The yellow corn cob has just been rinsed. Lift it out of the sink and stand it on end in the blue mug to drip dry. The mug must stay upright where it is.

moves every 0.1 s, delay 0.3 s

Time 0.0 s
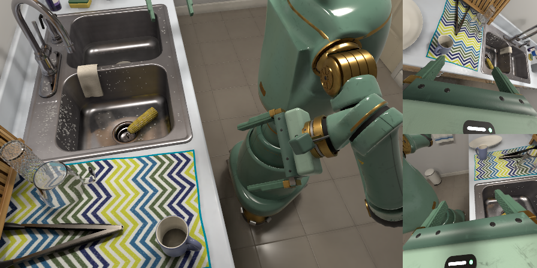C555 R481629456522551417404497473110e507648541 L523622325425564513489468594110e603647311

hold
R501499500
Re498501499 L500503500e501502500
Re496503499 L500506500e501505500
R500499500e494505498 L500509500e501509500
Re493506498 L500511500e500511500
R500498500e492507498 L500514500e499514500
Re491508497 L500516500e498516500
Re490509497 L500517500e498518500
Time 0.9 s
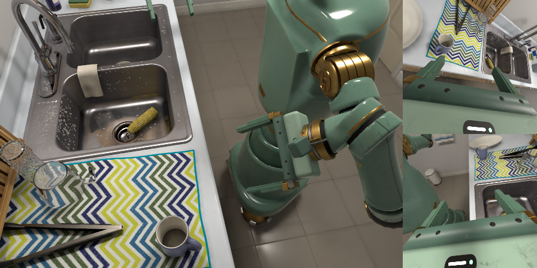C555 R481629456522551417404497473110e505650540 L523626325425565513489468594110e603651310

Re489509496 L500519501e498520500
Re488509496 L500520501e497521500
Re488509496 L500521500e497522500
Re488510495 L500521500e497522500
R500499500e488509495 L501520500e497521500
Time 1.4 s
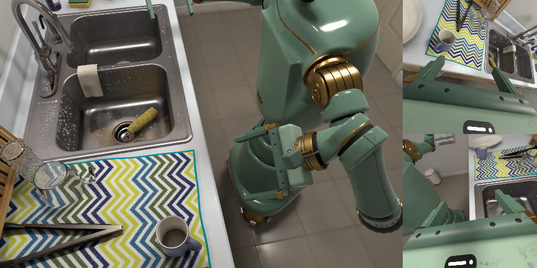C555 R482629456522551417404497473110e500655539 L523635325425565513489468594110e602662311

Re488509495 L501519500e497521500
Re488509495 L501518500e496520499
Re489508495 L500517501e497518499
R500500500e491507496 L500515501e498516500
Re493505497 L501512500e498513500
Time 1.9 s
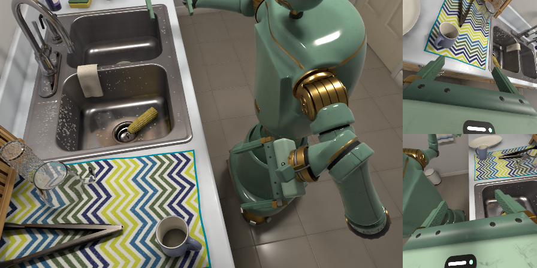C555 R482629456522551417404498473110e493660536 L523647325425564513489468594110e601674311

Re494505497 L502510500e499511500
L501508500e500508501
R500501500 L501504500e499505500
Le501502500
R500500500
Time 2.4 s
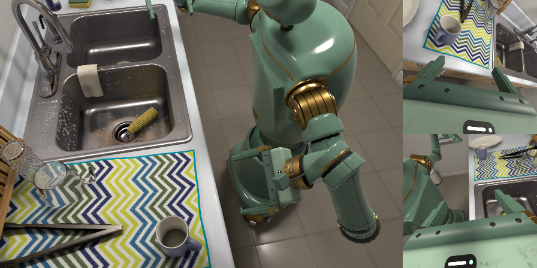C555 R482629456522551417404498473110e489662534 L523654325425565513489468594110e600681311

hold
hold
hold
L487506509501500500500
L473513517503501500500
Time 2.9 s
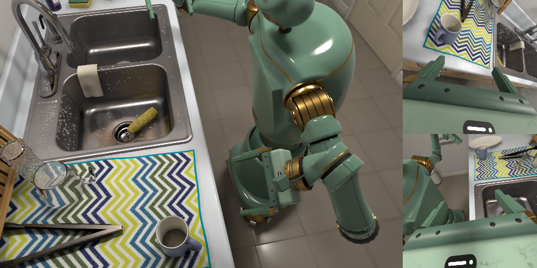C555 R482629456522551417404497473110e489662534 L523654325425564513489468594110e600681311

L464516524507502501500
L461516528512503502500
L464514528516504502500
L468512526518504502497
L471510526519504502500
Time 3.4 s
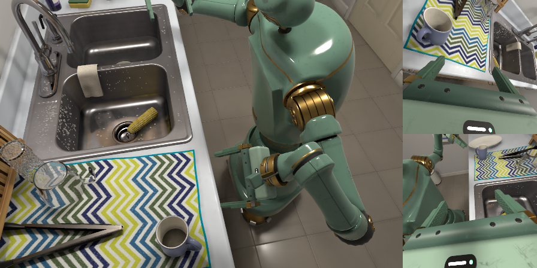C555 R481629456522551417404497473110e489663534 L509661335425562522491458590110e595681310

L473508526520504502500
L472507527520504501500
L470508530519503501494e478512503
L469508536518502500500e472513504
L467508540516500498495e467512505
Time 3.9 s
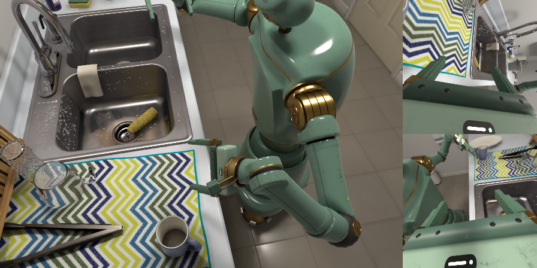C555 R481629456522551417404497473110e489663534 L492667349427549547498429570107e588684309

L469508543512497496500e461507506
L472508546507494493495e455505507
L475509547501492491500e447500510
L478510546496490489496e441495514
L482510544493488489500
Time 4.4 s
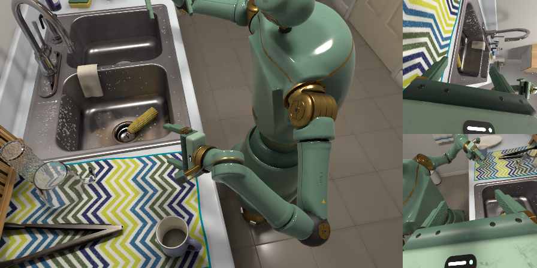C555 R481629456522551417404497473110e489663534 L476672372429541557491414551091e568689312

L484510541491488488497
L486511538490489488500
L488512537490489488497e445470529
L489513537489490487500e450459530
L489514536489491486500e455453533
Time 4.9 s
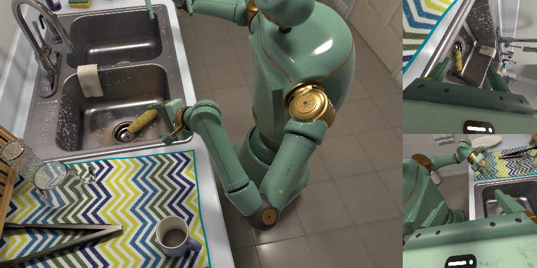C555 R481629456522551417404498473110e489662534 L465678395431563536463427557084e536682323

L489517536490491486500e460453538
L489520536490492486497e465457543
L488522537491494485500e471463548
L488524538492496483500e476471554
L488527538493499482500e480486557
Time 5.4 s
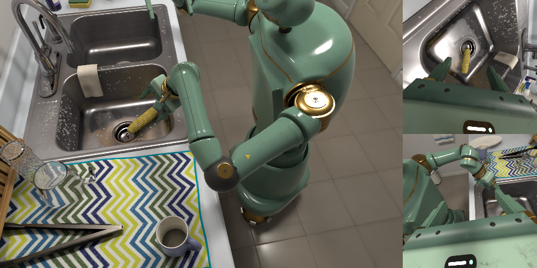C555 R481629456522551417404498473110e489663534 L459688415446584510437452561078e512659343

L489530537495501482500
L490533535497504482500
L490536532500506483500
L490540528501506488500
L491544523502505493500
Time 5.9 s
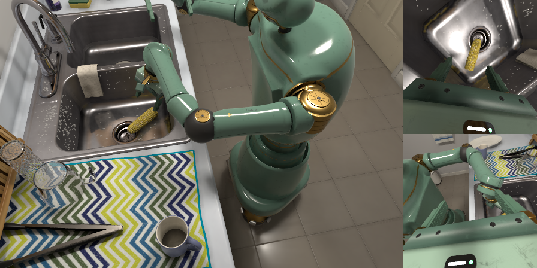C555 R481629456522551417404498473110e489663534 L452704435476597497425484564078e502653374

L493540516502503497500
L496531508
L499517504501501500500
L501506502
L501501501
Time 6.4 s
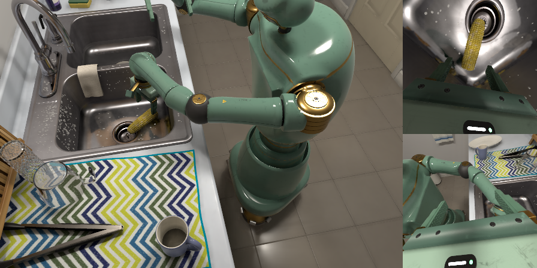C555 R481629456522551417404498473110e489663534 L448724445489599498428494569078e503664392

hold
L500502501501500500493
L500511503
L500521505500500500497
L500526504
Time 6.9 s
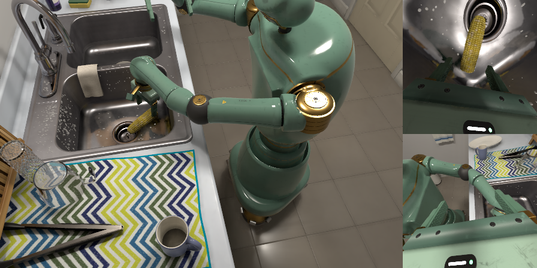C555 R481629456522551417404498473110e489663534 L448727445490599499428493569072e503665393

L499525502
L499522500
L500518500
L499513500
L500509499
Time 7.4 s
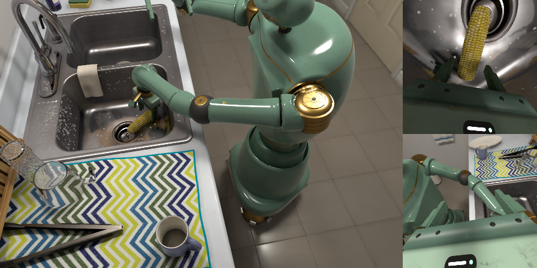C555 R481629456522551417404498473110e489663534 L447738447490599499428493569069e505671398

L500504500
hold
hold
L501499500500500500460
L501499500500500500460
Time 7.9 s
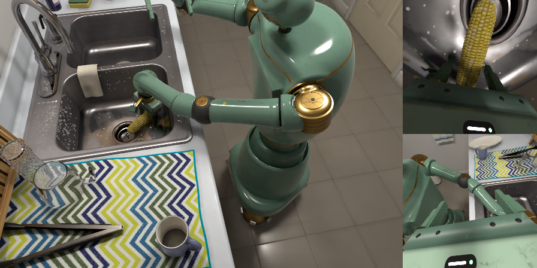C555 R481629456522551417404498473110e489663534 L447744447490599499428493569069e506675400

L500499500500500500460
L500499500500500500490
L501499500500500500490
L501499500500500500490
hold
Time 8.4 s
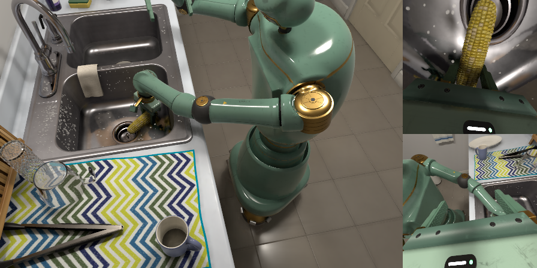C555 R481629456522551417404498473110e489663534 L447744447490599499428493569045e507675401

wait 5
L501498500
hold
hold
hold
L501489500
